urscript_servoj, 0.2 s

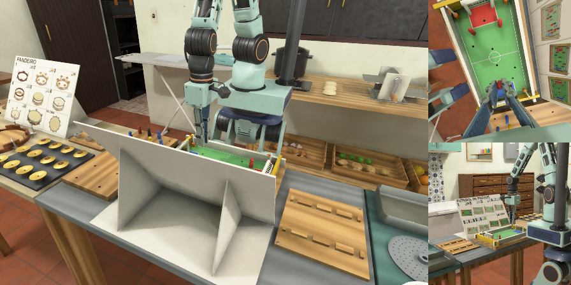R joints 21 18 18 130 -10 33 -84, 387 -26 934, 0 0 -100, 100 -1 0, 13. Torso joints 380. Base. Camera 960 274 1296, -79 -36 -50, -42 91 1
servoj([0.3596, 0.3093, 0.3161, 2.2698, -0.1739, 0.5810, -1.4746])
rq_move(232)
set_torso([0.380])
set_base([0.000, 0.000, 0.0000])

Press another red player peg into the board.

servoj([0.2573, 0.3158, 0.3360, 2.2647, -0.1780, 0.5810, -1.3515])
rq_move(255)
set_base([0.000, 0.000, -0.0001])
